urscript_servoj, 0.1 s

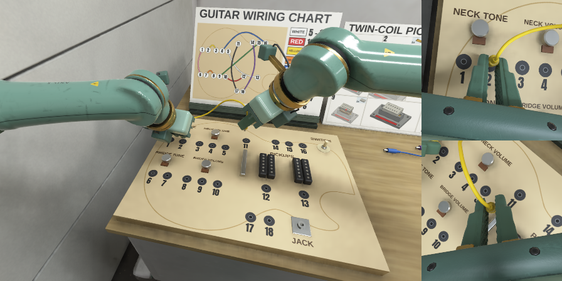R joints 116 37 -99 107 -113 64 -168, 570 -65 122, 41 41 -82, 71 -71 0, 11. L joints 106 34 -97 106 82 -79 87, 601 99 60, 56 -15 -82, -26 -97 0, 10. Torso joints 247. Base. Head 2 42. Camera 189 3 407, 74 3 -67, 4 -100 0
servoj([2.0217, 0.6484, -1.7260, 1.8661, -1.9803, 1.1204, -2.9342]) # right
rq_move(230) # right
servoj([1.8445, 0.5952, -1.7006, 1.8526, 1.4333, -1.3715, 1.5259]) # left
rq_move(232) # left
set_torso([0.247])
set_base([0.000, 0.000, 0.0000])
set_head([0.0360, 0.7340])

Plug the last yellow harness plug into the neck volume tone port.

rq_move(255) # right
servoj([1.8375, 0.5944, -1.7027, 1.8523, 1.4222, -1.3677, 1.5282]) # left
rq_move(255) # left
set_base([0.000, 0.000, 0.0001])
set_head([0.0371, 0.7340])
